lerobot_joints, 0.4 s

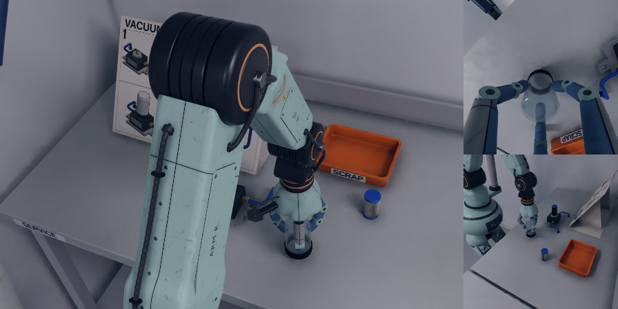R joints 3 17 125 0 30 -27, 373 -19 66, 0 0 -100, 91 41 0, 43, tips 0 -30 146, 25 15 146, -26 14 146. Torso joints 280. Base. Camera -215 -246 917, 61 37 -70, 43 -90 -10
{"j1.pos": 2.8, "j2.pos": 17.4, "j3.pos": 125.2, "j4.pos": 0.5, "j5.pos": 29.7, "j6.pos": -27.4, "grip.pos": 30, "thumb_x.pos": 0.0, "thumb_y.pos": -30.3, "thumb_z.pos": 145.9, "index_x.pos": 24.7, "index_y.pos": 14.8, "index_z.pos": 146.0, "middle_x.pos": -25.6, "middle_y.pos": 14.3, "middle_z.pos": 145.7, "t1.pos": 280.0, "forward.pos": 0.0, "left.pos": 0.0, "turn_left.pos": 0.0}

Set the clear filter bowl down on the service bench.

{"j1.pos": 2.6, "j2.pos": 18.5, "j3.pos": 125.5, "j4.pos": 0.4, "j5.pos": 28.4, "j6.pos": -27.2, "grip.pos": 20, "thumb_x.pos": 0.0, "thumb_y.pos": -5.9, "thumb_z.pos": 135.3, "index_x.pos": -5.3, "index_y.pos": -3.2, "index_z.pos": 128.0, "middle_x.pos": 4.4, "middle_y.pos": -2.7, "middle_z.pos": 128.7, "t1.pos": 280.0, "forward.pos": 0.0, "left.pos": 0.0, "turn_left.pos": 0.0}
